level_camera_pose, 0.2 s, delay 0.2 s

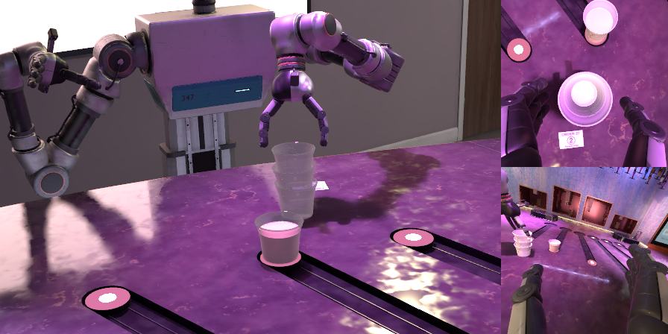R -442 373 1728, 54 7 -84, -78 -33 -53, 126, tips 0 -75 145, 23 74 147, 0 74 147, -23 74 147. L 71 497 1591, -1 92 -40, -100 1 6, 111, tips 0 66 145, 23 -63 147, 0 -63 147, -23 -63 147. Camera 673, -2 33 94, 100 5 0
R389593682554507416422467447126t500500500i500500500m500500500r500500500 L518624648499592460400501506111t500500500i500500500m500500500r500500500

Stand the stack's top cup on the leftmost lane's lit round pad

L518631648499592460400501506097t500494500i500508500m500508500r500508500
